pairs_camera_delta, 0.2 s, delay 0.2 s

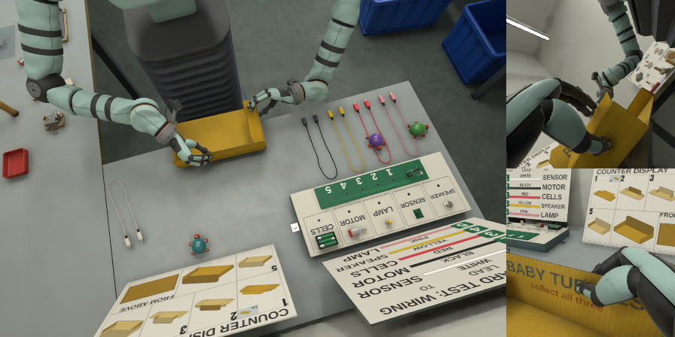R -132 -38 850, 75 14 65, 19 89 -42, 0, tips 19 37 103, 18 44 106, 4 42 105. L 9 -182 904, -74 57 36, 54 18 82, 41, tips 11 -10 104, 18 -65 106, 4 -63 105. Base. Camera 853, -6 -33 -94

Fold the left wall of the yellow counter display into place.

R: position x=+1 y=+2 z=+7 rotation rx=+0.4 ry=-0.4 rz=+0.3 grip=+1 thumb thumb_x=+1 thumb_y=+34 thumb_z=-24 index index_x=-3 index_y=-29 index_z=-18 middle middle_x=+0 middle_y=-14 middle_z=-8 | L: position x=+2 y=+3 z=+6 rotation rx=+0.0 ry=-0.2 rz=+0.1 grip=-11 thumb thumb_x=+2 thumb_y=-8 thumb_z=+0 index index_x=+0 index_y=+6 index_z=-1 middle middle_x=+0 middle_y=+3 middle_z=+0 | base forward=+0 left=+0 turn_left=+0.0
